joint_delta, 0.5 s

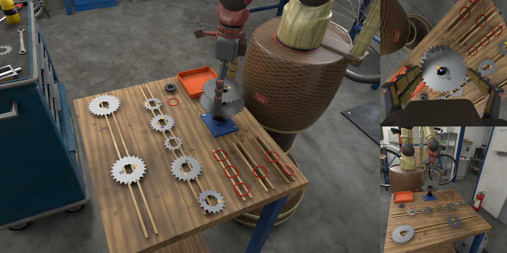R joints 1 -2 33 114 1 35 -120, 447 -5 146, 0 1 -100, 88 47 1, 123. Torso joints 255. Base. Camera 1000 391 668, -51 -48 -71, -71 71 3

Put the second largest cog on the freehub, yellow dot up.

R502498507509497488492494
